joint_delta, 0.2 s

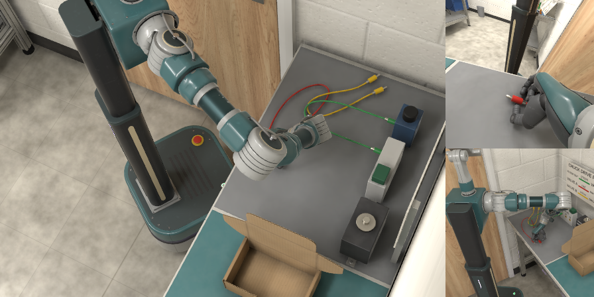R joints 66 81 -113 101 -65 71 77, 209 -352 3, -34 -14 -93, -42 91 1, 15, tips 19 25 109, 17 66 107, 7 44 70, -9 40 62, -21 39 56. Torso joints 748. Base. Camera -146 -1154 1845, 13 44 -89, 88 -46 -10

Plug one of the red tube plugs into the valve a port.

R498498499498500498499501t499501498i499502500m500500503r499500503l501499501 B500500500
